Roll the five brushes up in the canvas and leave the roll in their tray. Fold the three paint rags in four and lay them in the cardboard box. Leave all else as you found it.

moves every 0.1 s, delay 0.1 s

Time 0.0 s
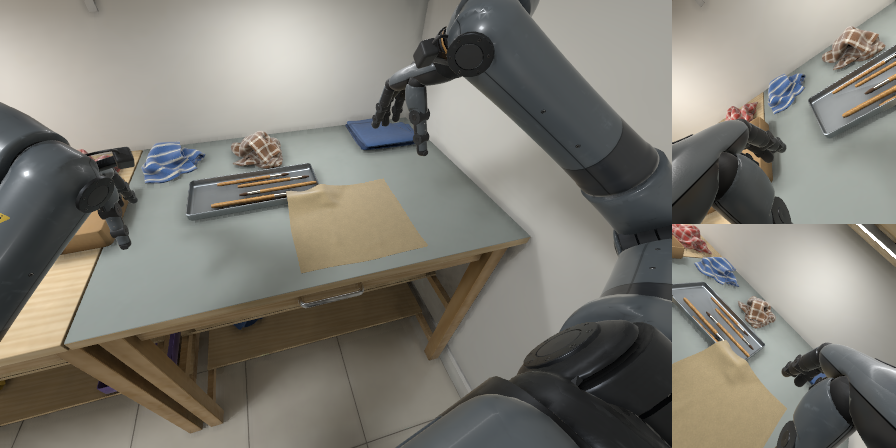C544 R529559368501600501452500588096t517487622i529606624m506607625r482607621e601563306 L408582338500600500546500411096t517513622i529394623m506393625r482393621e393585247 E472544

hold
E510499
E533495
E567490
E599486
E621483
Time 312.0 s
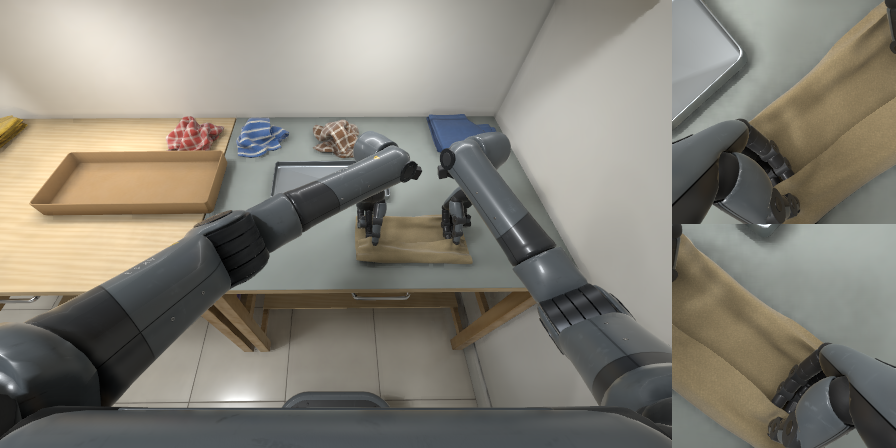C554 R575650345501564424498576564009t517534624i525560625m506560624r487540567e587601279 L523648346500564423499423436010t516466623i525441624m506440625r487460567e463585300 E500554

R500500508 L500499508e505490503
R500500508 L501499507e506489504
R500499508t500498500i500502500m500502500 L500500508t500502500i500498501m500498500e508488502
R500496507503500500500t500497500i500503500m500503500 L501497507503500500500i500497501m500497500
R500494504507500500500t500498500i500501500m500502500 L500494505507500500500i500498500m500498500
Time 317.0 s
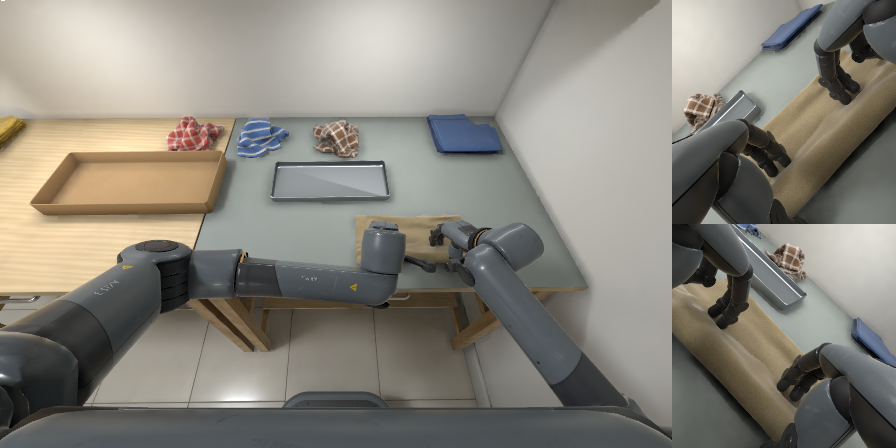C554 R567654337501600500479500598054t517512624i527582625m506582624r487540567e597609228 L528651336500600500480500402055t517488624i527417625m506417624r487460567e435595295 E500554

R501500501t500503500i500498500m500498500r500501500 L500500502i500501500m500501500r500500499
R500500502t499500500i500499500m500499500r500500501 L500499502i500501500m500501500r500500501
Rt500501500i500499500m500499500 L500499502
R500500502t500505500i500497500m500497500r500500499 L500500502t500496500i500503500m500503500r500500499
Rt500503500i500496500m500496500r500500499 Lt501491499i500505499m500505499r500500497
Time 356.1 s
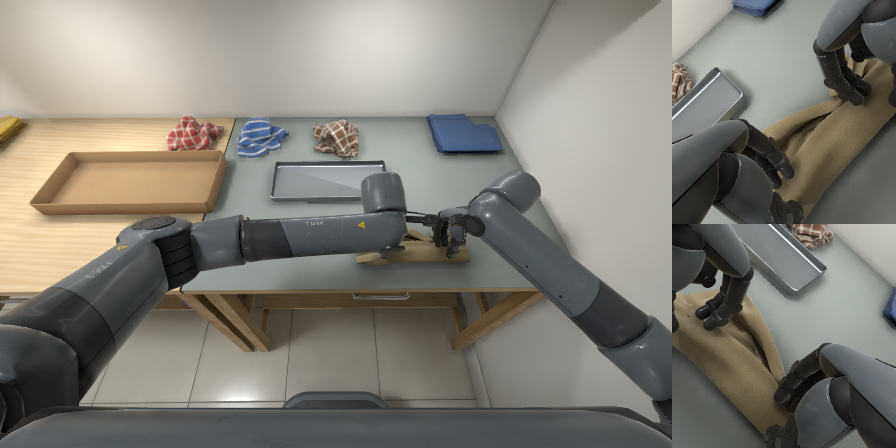C554 R567647338501594466479533592023t517527624i525567624m506566625r487540567e609597250 L528645337500594466480467408023t517473624i525433624m506433625r487460566e438588300 E500554

R505485505498500500500t500497500i500502500m500503500 L493485504498500500500
R507481506498500500500t500497500i500502500m500503500 L491481505497500500500t500503500i500497500m500497500
R508481506497500500500 L490481505497500500500
R510481506496500500500t500498500i500502500m500502500 L489481505496500500500t500503500i500497500m500497500e492489505
R513481506494500500500t500498500i500502500 L487480506494500500500
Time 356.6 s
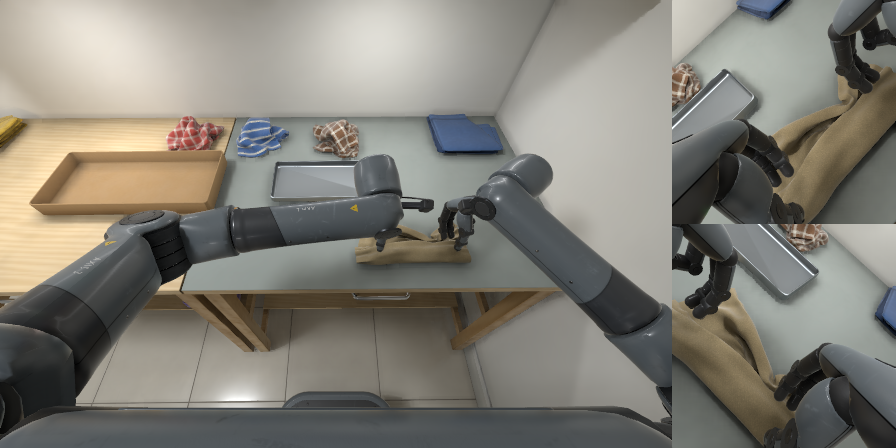C554 R570640340501593463479536591029t516524624i526569625m506570625r487540567e610594254 L524638339500593463480464409029t517476624i526430624m506430625r487460566e435586302 E500554

R515480507493500500500t500498500i500503500m500502500 L485480507493500500500t500503500i500498500m500498500
R514482506493500500500 L485482507493500500500t500502500
R509489503 L491488505i500499500m500499500
R503496501 L497495502
hold
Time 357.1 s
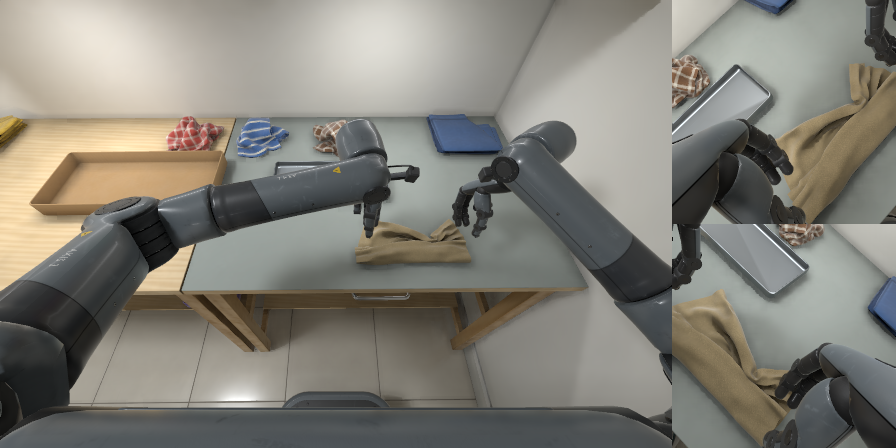C554 R576631342501589454479545587034t516522624i526573625m506572625r487540567e611590260 L518629342501589454480455413035t517479624i526428625m506428625r487460566e431581303 E500554

hold
hold
Re492511501
Re482523501
R500500500e476527501
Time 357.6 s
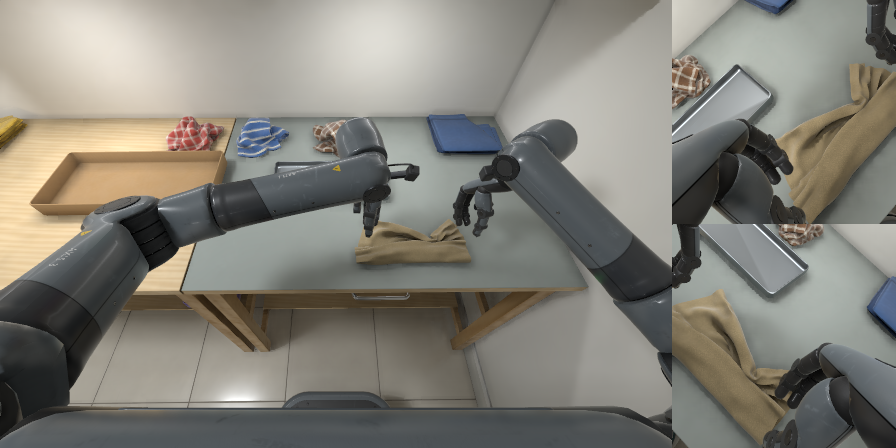C554 R576631342501589454479545587034t516522624i526573625m506572625r487540567e610592260 L518628342501589454480455413035t517479624i526427625m506427625r487460566e431581304 E500554

Re474526502
Re472524503
Re471522504 L500500500499500500500
Re476516504
hold
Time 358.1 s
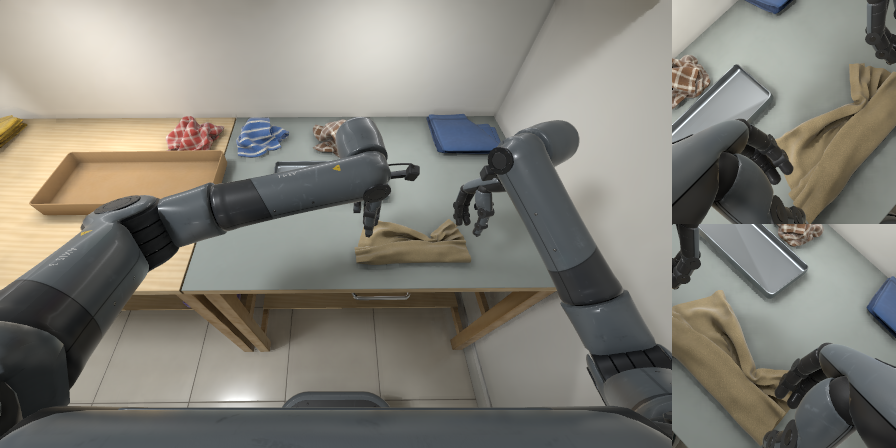C554 R576631342500589454479545587034t516522624i526573625m506572625r487540567e596605261 L518628342501588453480454413035t517479624i526427625m506427625r487460566e431581304 E500554

hold
hold
R494507497494500500500i500499500e503496505 L506507497495500500500t500499500i500501500m500501500
R488514495489500500500t500501500m500499500e505492510 L513514494489500500500t500498500i500502500m500502500
R485517494487500500500i500498500e506490512 L516517494487500500500t500495499m500502499
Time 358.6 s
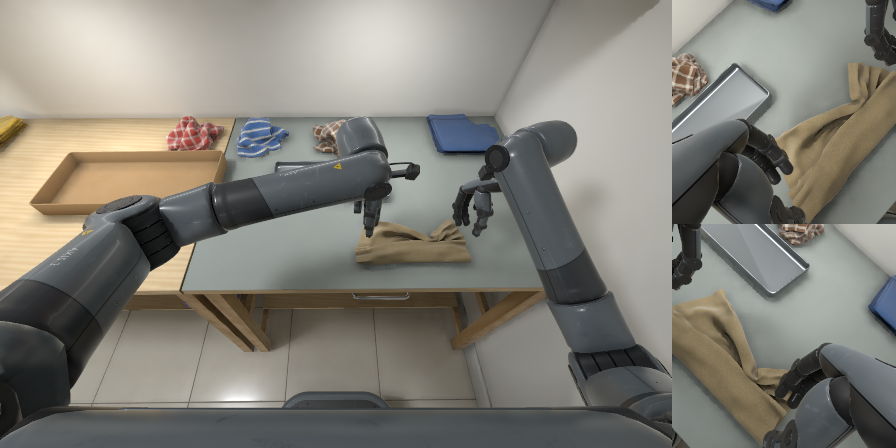C554 R575632342501587451479548585034t516522624i526573625m506572625r487540567e594606263 L519629342501587451480452415035t517479624i526428625m506428625r487460566e432581304 E500554

R485518494487500500500i500499500e505490512 L517517495487500500500t500498500m500502500
R486518493486500500500t501505499i500497499m500497499r500500499e503491513 L517517494487500500500t500497500i500501500m500502500
R487516494488500500500t500501500i500499500m500499500r500501500e502491513 L515515494488500500500t500501500i500499500m500499500
R492512496493500500500e503493508 L509513496493500500500t500501500i500501500m500499500
R497510498r500500501e505495502 L502510498m500499500
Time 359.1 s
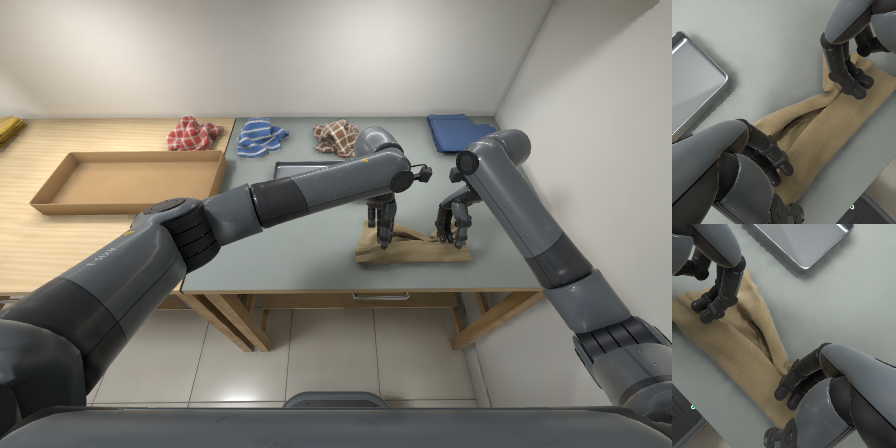C554 R568641337501573431479568571028t517525623i526570624m506570624r487540566e596601269 L527638338500572431480432429029t517475624i526430625m506430624r487460566e446583304 E500554

R500508499e506496499 L499509499i500501500m500501500
R500507499e505497499 L499508500
R500508499e502499499 L500509499
R500509500e500500499 L500509499
hold
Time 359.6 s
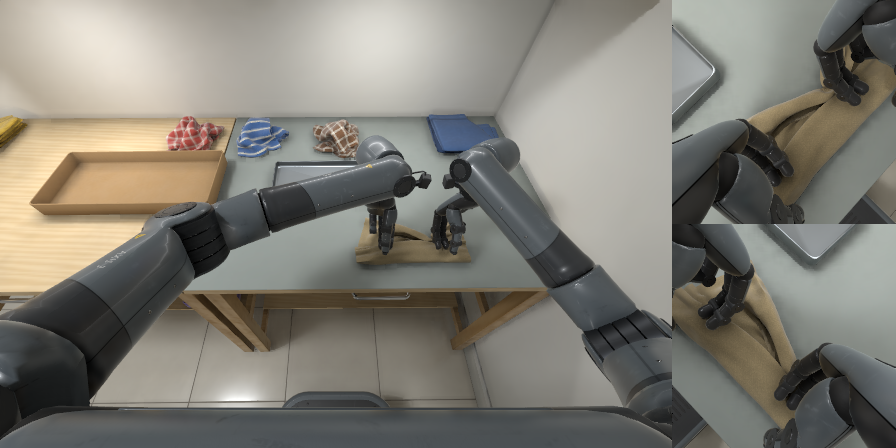C554 R567645337501571430479569569030t517524624i526570625m506570625r487540567e598600269 L528643337500571429480431430030t517476623i526430625m506430624r487460566e448584303 E500554

L500502499
R500500497 L500500497m500499500
R500499495 L500499495
R500499494 L499499494
R500500493 L499500493
